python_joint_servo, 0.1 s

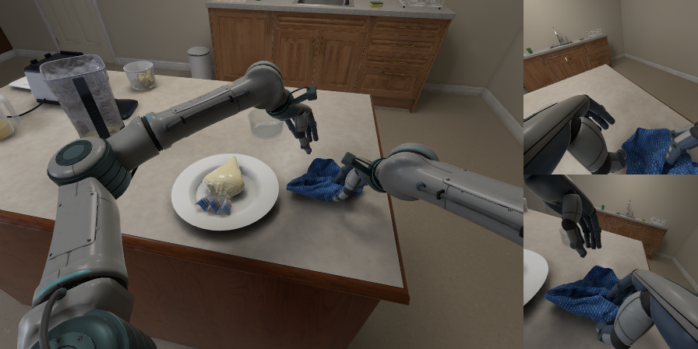R joints 116 6 59 79 -66 -34 70, 592 170 956, -14 39 -91, 95 31 -1, 40, tips 15 20 122, 21 75 123, 4 75 123, -13 76 120, -28 77 107. L joints 96 65 94 89 -73 -71 70, 644 282 1015, 5 -43 -90, -96 -27 8, 45, tips 15 -17 122, 21 -78 123, 4 -77 123, -12 -79 119, -28 -80 107. Torso joints 758. Camera 117 49 1420, 59 44 -68, 59 -81 0
right.servo_j([2.022, 0.111, 1.026, 1.377, -1.153, -0.598, 1.227])
right.gripper.move(0.040)
right.move_thumb(0.015, 0.020, 0.122)
right.move_index(0.021, 0.075, 0.123)
right.move_middle(0.004, 0.075, 0.123)
right.move_ring(-0.013, 0.076, 0.120)
right.move_little(-0.028, 0.077, 0.107)
left.servo_j([1.684, 1.142, 1.643, 1.558, -1.279, -1.244, 1.225])
left.gripper.move(0.045)
left.move_thumb(0.015, -0.017, 0.122)
left.move_index(0.021, -0.078, 0.123)
left.move_middle(0.004, -0.077, 0.123)
left.move_ring(-0.012, -0.079, 0.119)
left.move_little(-0.028, -0.080, 0.107)
torso.move(0.758)

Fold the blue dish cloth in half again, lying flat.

right.gripper.move(0.034)
right.move_thumb(0.015, 0.024, 0.122)
right.move_index(0.021, 0.071, 0.123)
right.move_middle(0.004, 0.070, 0.123)
right.move_ring(-0.013, 0.070, 0.120)
right.move_little(-0.028, 0.071, 0.108)
left.servo_j([1.684, 1.141, 1.643, 1.556, -1.277, -1.245, 1.221])
left.move_middle(0.004, -0.078, 0.123)
left.move_ring(-0.012, -0.078, 0.119)
